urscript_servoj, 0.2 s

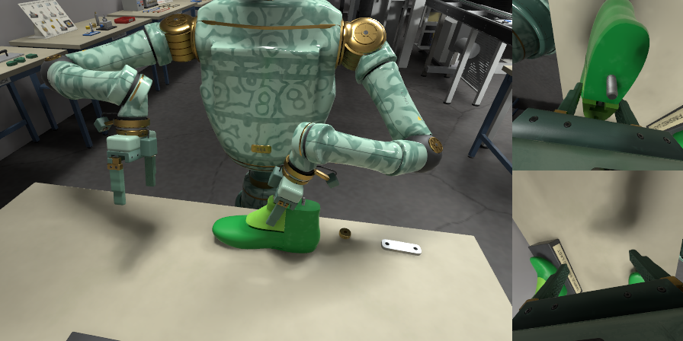R joints 76 57 -73 127 -150 107 125, 443 -231 183, 34 1 -94, -94 3 -34, 110. L joints 50 32 -59 117 -150 108 123, 378 62 101, -1 -35 -94, 100 -4 0, 54. Torso joints 379. Base. Camera 913 100 597, -81 -12 -58, -15 99 0
servoj([1.3206, 0.9962, -1.2813, 2.2137, -2.6228, 1.8602, 2.1828]) # right
rq_move(0) # right
servoj([0.8663, 0.5602, -1.0261, 2.0473, -2.6200, 1.8931, 2.1545]) # left
rq_move(131) # left
set_torso([0.379])
set_base([0.000, 0.000, 0.0000])

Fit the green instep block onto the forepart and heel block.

servoj([0.8508, 0.5617, -1.0291, 2.0422, -2.6274, 1.8759, 2.1531]) # left
rq_move(154) # left
